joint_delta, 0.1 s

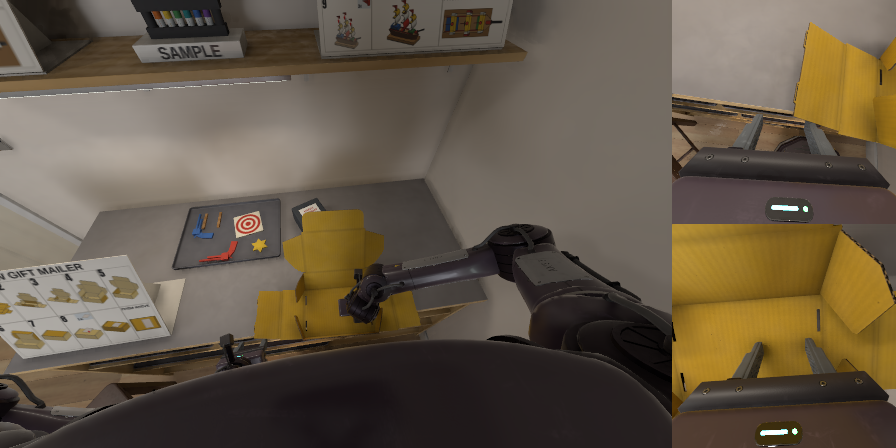R joints 51 35 -108 103 -43 -52 -35, 325 -102 819, 26 -1 -97, -5 -100 0, 60. L joints 29 57 -123 111 53 -48 -111, 258 222 827, 57 1 -82, 5 -100 3, 60. Torso joints 887. Base. Head -9 54. Camera 126 -10 1588, 57 -9 -81, -15 -99 0

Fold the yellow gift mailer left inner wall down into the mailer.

R500499500499500501500501 L507530501539486535518501 B500500500
